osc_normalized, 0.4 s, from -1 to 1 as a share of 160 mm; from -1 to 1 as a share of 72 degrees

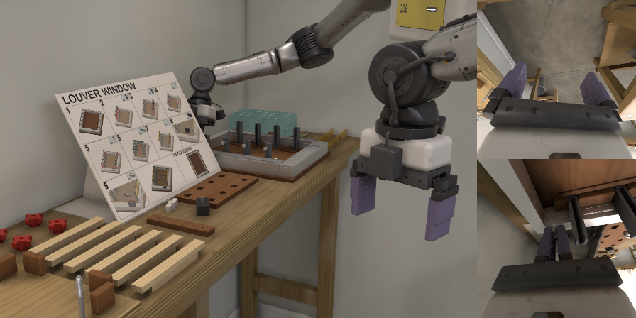R 503 -495 68, 19 29 -94, -83 56 0, 8. L 267 403 198, 0 0 -100, -58 82 0, 94. Base. Camera 527 1003 453, -10 -95 -28, -99 10 0

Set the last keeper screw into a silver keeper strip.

[-0.001, 0.000, -0.016, 0.000, 0.000, 0.000, 0.84, 0.000, 0.000, 0.000, 0.000, 0.000, 0.000, -1.00, 0.000, 0.000, 0.000]
